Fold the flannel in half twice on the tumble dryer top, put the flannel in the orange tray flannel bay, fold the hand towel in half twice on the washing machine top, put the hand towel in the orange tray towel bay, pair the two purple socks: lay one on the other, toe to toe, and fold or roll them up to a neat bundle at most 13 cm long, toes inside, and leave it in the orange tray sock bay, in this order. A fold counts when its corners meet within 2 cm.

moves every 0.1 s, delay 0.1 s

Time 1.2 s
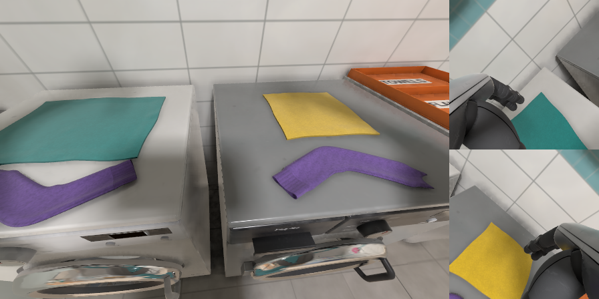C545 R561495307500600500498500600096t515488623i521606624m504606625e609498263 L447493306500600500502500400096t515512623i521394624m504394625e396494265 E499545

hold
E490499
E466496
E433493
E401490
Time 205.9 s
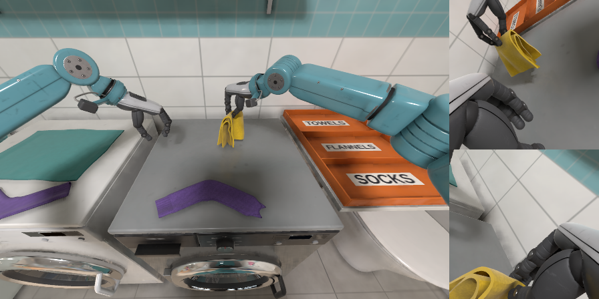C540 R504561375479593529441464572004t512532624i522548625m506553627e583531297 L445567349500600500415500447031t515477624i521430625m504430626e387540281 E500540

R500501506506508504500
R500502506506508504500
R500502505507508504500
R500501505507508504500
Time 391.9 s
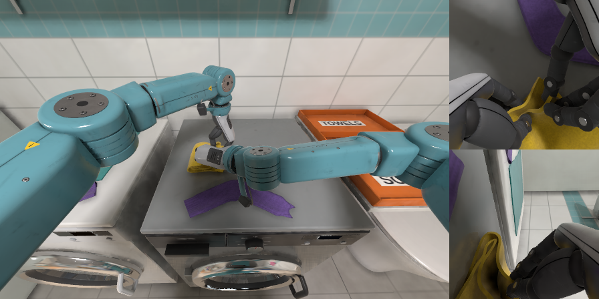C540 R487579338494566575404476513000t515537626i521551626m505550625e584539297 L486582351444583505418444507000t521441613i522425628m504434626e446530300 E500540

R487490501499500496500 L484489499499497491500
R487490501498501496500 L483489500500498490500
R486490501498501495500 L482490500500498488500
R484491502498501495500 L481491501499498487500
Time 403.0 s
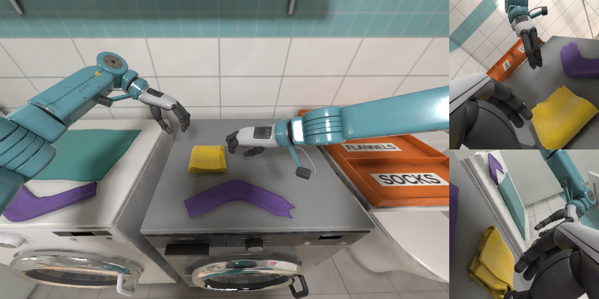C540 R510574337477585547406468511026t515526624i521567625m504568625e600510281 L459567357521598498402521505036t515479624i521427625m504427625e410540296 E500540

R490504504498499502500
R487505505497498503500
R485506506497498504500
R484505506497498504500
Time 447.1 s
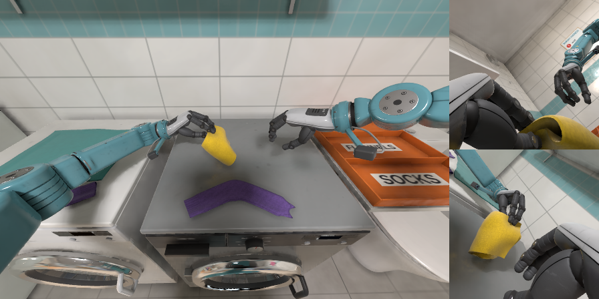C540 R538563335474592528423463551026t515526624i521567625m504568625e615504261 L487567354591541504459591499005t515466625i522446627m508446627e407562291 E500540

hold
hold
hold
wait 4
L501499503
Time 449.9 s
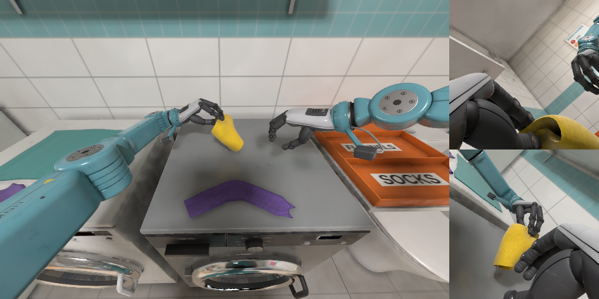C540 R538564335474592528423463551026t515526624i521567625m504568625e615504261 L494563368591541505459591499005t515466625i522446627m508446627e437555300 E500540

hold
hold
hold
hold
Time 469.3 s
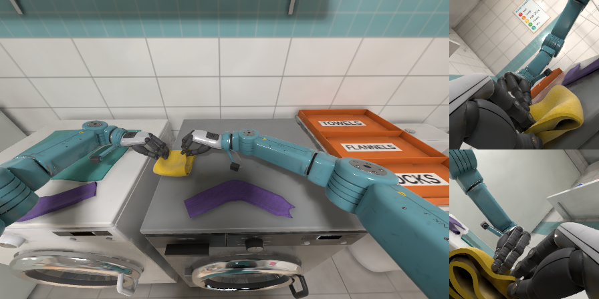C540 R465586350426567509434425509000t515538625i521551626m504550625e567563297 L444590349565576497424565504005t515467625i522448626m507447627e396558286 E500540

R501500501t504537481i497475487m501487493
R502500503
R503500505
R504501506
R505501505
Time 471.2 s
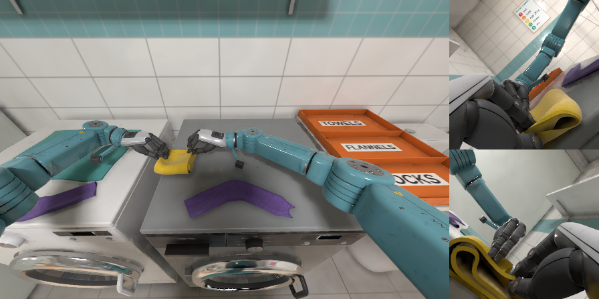C540 R469588355427567509433426509000t516540624i522552626m504551625e565563298 L445590349565576498424565504005t515467625i522448626m507447627e396558286 E500540

R505497504t500485500i499517499m501517500
R507498503m500510500
R509499502t500496500i500504500m500503500
R510499501i500499501
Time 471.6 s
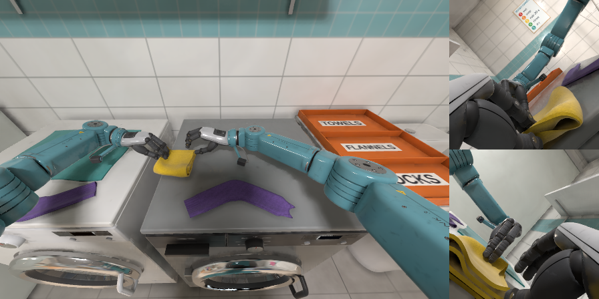C540 R471587356427567510433426509028t515526624i521569625m504568625e567562298 L445590349565576497424565504005t515467625i522448626m507447627e396558286 E500540

R510497500500501498500
R509496499500502497500m500499500
R508495498500502497500
R508496498499502498500
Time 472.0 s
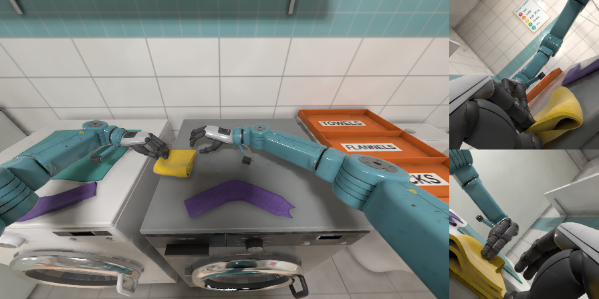C540 R475586356429569511432428510027t515526624i521567626m504568625e572560298 L445590349565576498424565504005t515467625i522448626m507447627e396558286 E500540

R508495498500502498500
R508495497500501498500
R508495498500501498500
R507495498499501498500
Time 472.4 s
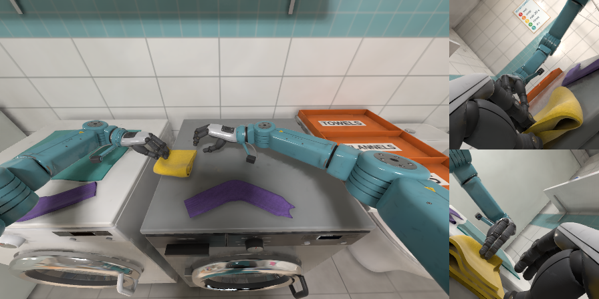C540 R479584355431571512430430512026t515526624i521567626m504567625e577557297 L445590349565576498424565504005t515467625i522448626m507447627e396558286 E500540

R507495498499501498500
R507495496500501498500
R507495497
R506496498500501499500
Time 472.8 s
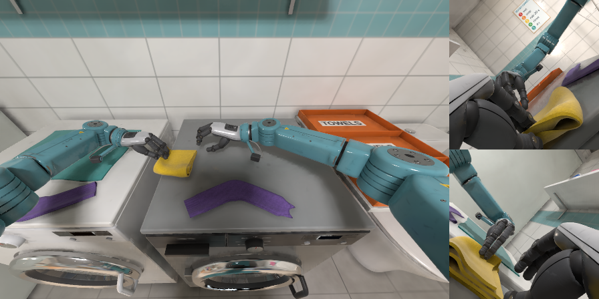C540 R482581354433573513428432513026t515526624i521567626m504567625e581554297 L445590349565576497424565504005t515467625i522448626m507447627e396558286 E500540

R505498498
R503498499499500499500
hold
R500499500
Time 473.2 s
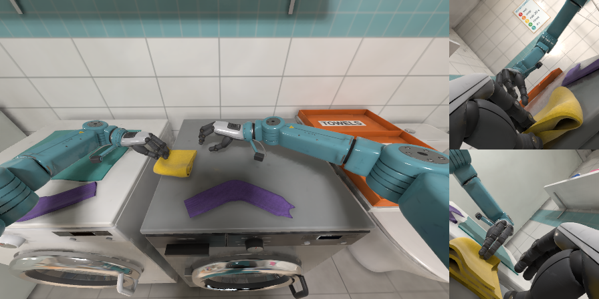C540 R484580353434574513427433514026t515526624i521567626m504567625e583552296 L445590349565576497424565504005t515467625i522448626m507447627e396558286 E500540

hold
hold
hold
R500500498
R499500496501500501500
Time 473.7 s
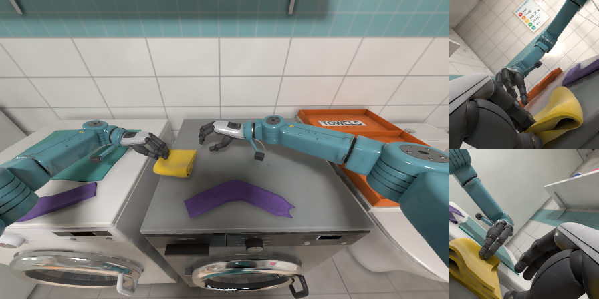C540 R484580353434574513427433514026t515526624i521567626m504567625e583552296 L445590349565576497424565504005t515467625i522448626m507447627e396558286 E500540

R498501494501499502500
R497501491500499502500
R496502489500499502500
R495502487500499503500
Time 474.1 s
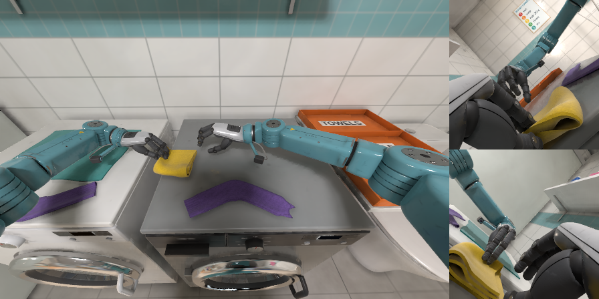C540 R483581349432572513429431513026t515526624i521567626m504567625e585554295 L445590349565576498424565504005t515467625i522448626m507447627e396558286 E500540

R494503486501498503500
R494502486501498503500
R494503487501498504500
R494503488500498504500
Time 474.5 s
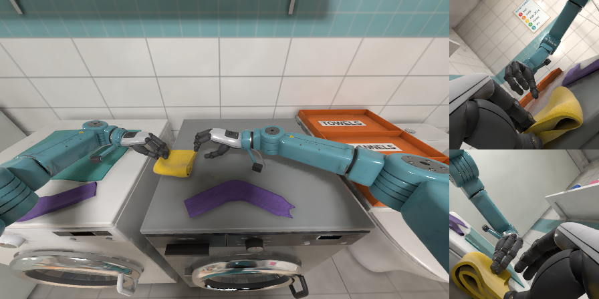C540 R480582344428569512432427510026t515526624i521567626m504567625e586559294 L445590349565576498424565504005t515467625i522448626m507447627e396558286 E500540

R493503487500498504500
R492503488501498504500
R492504488501498503500
R491505489
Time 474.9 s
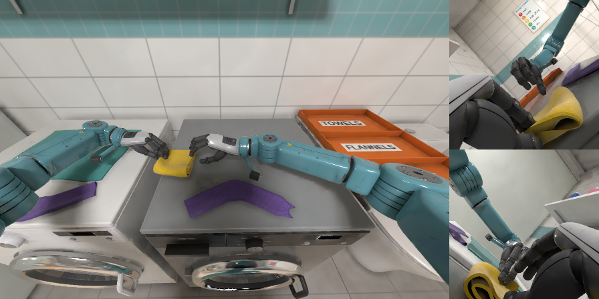C540 R477583338425565510436424508026t515526624i521567626m504567625e586564293 L445590349565576497424565504005t515467625i522448626m507447627e396558286 E500540

R490504491
R488505491
R488506493
R488506495
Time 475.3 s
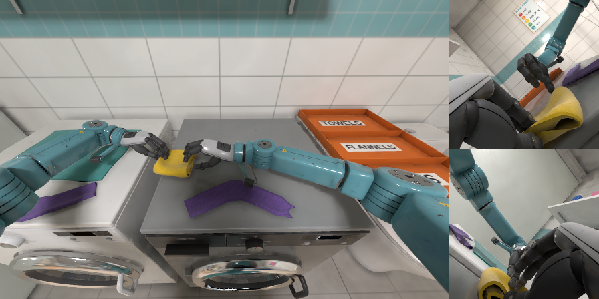C540 R472585335424565510436424508026t515526624i521567626m504567625e583566293 L445590349565576498424565504005t515467625i522448626m507447627e396558286 E500540

R488506498
R489505500
R492503500
R495501500
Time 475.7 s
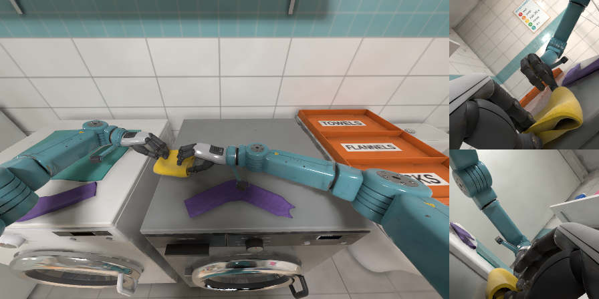C540 R468587334424565510436424508026t515526624i521567626m504567625e580567293 L445590349565576497424565504005t515467625i522448626m507447627e396558286 E500540

R497500500
hold
hold
hold
R498500499
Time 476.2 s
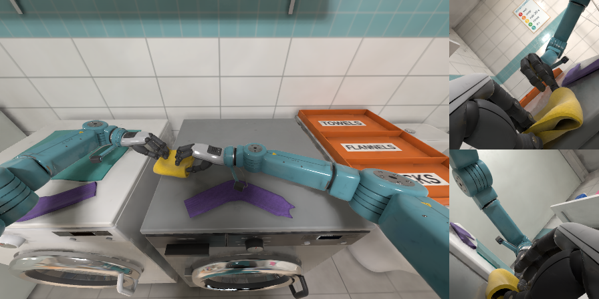C540 R467587334424565510436424508026t515526624i521567626m504567625e579567294 L445590349565576498424565504005t515467625i522448626m507447627e396558286 E500540

R496500499
R493501499500500501500
R492500500
R492497502
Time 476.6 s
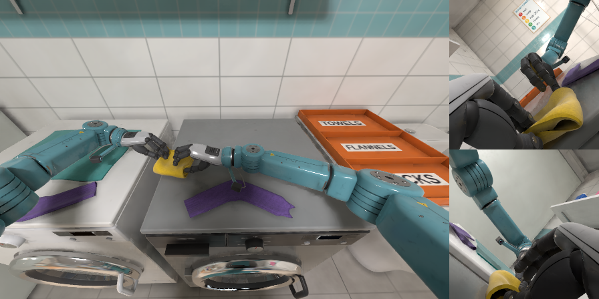C540 R464587334424564510436423508026t515526624i521567626m504567625e577568294 L445590349565576497424565504005t515467625i522448626m507447627e396558286 E500540

R493493505499500500500
R496494508
R499497510
R500499512
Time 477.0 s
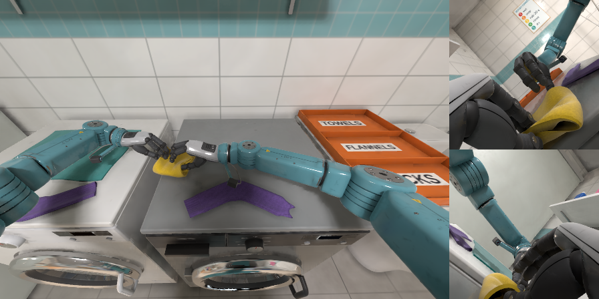C540 R462585337424564509436423509026t515526624i521567626m504567625e574566295 L445590349565576497424565504005t515467625i522448626m507447627e396558286 E500540

R501500513
R501500513
R501499512
R501499513
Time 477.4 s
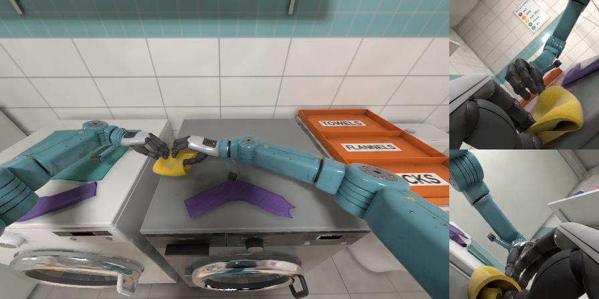C540 R463585342424564509436423508026t515526624i521567626m504567625e571565296 L445590349565576497424565504005t515467625i522448626m507447627e396558286 E500540

R501499513
R500500511
R500500509
R500500507
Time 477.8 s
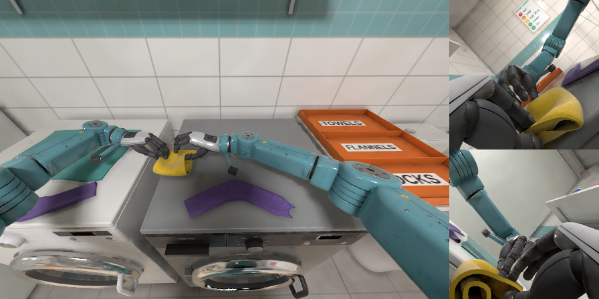C540 R463585347424564509436423508026t515526624i521567626m504567625e568565297 L445590349565576497424565504005t515467625i522448626m507447627e396558286 E500540

R501500506
hold
hold
hold
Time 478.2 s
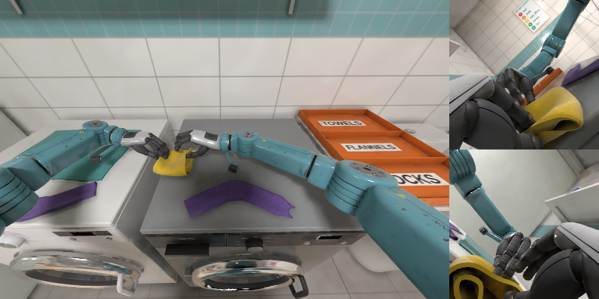C540 R463585348424564510436423508026t515526624i521567626m504567625e567565297 L445590349565576497424565504005t515467625i522448626m507447627e396558286 E500540

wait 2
R502502501t500502500i500496500m500498500
R503504501t500504500i500494500m500495500
R504506501t500504500i500494499
R504505500501500500500t500504500i500493499m500495500
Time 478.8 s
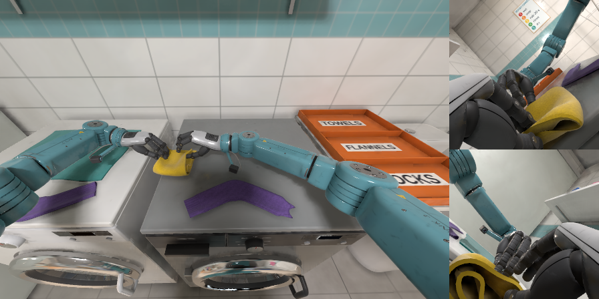C540 R464586349424564510436423509019t515529624i521562626m504564625e567565297 L445590349565576497424565504005t515467625i522448626m507447627e396558286 E500540

R503503500t500504500i500494500m500495500
Rt500504500m500495500
Rt500504500i500496500m500495500
Rt500504500i500494500m500495500
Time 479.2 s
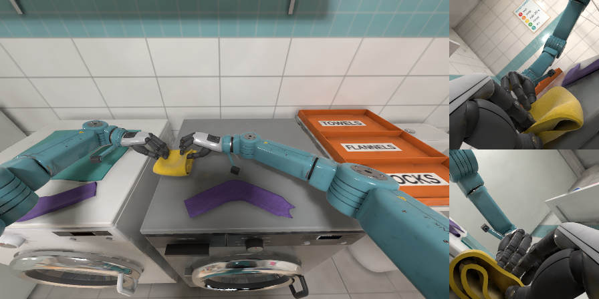C540 R465587349424564510436423508009t516533624i521556626m504558625e568566296 L445590349565576497424565504005t515467625i522448626m507447627e396558286 E500540

Rt500504500i500494500m500495500
Rt500504500i500494500m500495500
Rt499505500i500494498m500495500
Rt500506500m500495500
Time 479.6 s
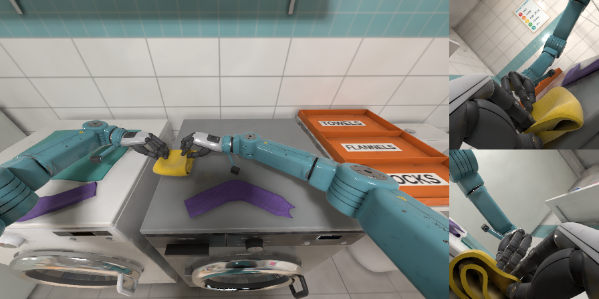C540 R465587349424564510436423508002t515535625i521551626m504552626e568566296 L445590349565576497424565504005t515467625i522448626m507447627e396558286 E500540

Rt500502499i500497499m500494499
Rt501511497i499493498m500497498
Rt502525491i498485494m501493496
Rt504536484i497478489m501490494
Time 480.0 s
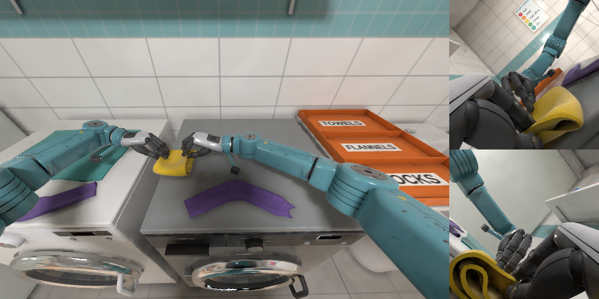C540 R465587349424564510436423508000t515535625i521550625m504550625e568566296 L445590349565576497424565504005t515467625i522448626m507447627e396558286 E500540

Rt504538482i496476487m501488493
R500500500499500499500
R500500500499500497500t504537482
R500500501499500493500m502490494
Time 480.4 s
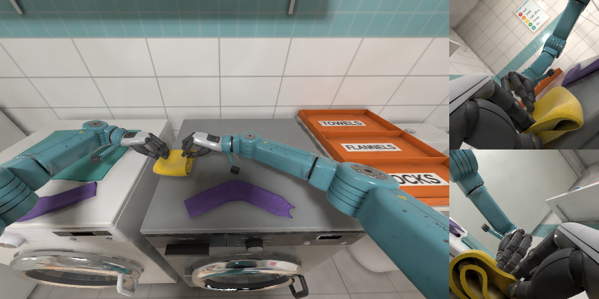C540 R465587349425566510435425508000t515536625i522549625m502548624e568565297 L445590349565576497424565504005t515467625i522448626m507447627e396558286 E500540

R500500502499500490500
R499500503499500488500
R499500503498500486500
R499500504497500484500
